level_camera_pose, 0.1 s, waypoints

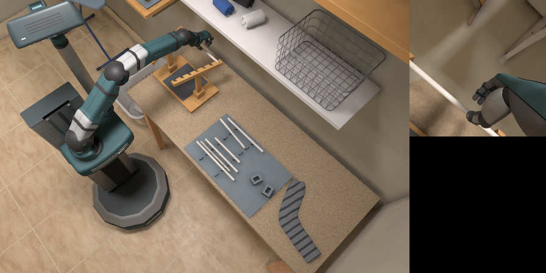R -36 1252 1083, 8 99 12, 74 -14 66, 26, tips 15 27 124, 21 67 125, 4 67 125. Base. Camera 1531, -2 91 41, 100 3 0
R491813521508599512574486566026t500500500i500500500m500500500 B500500500

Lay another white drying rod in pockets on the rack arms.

R491813521508599511573486567026 B595500500
